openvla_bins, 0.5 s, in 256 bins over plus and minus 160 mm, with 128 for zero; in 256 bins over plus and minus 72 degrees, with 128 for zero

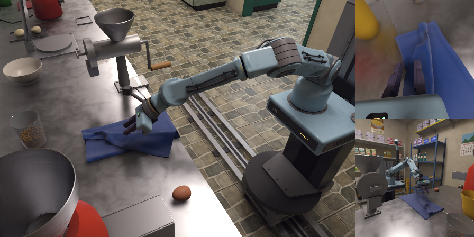R -165 22 907, -79 53 30, -14 -64 76, 25. Base. Camera 711, 0 -74 -67

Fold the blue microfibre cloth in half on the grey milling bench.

205 144 109 129 161 137 90 128 128 128
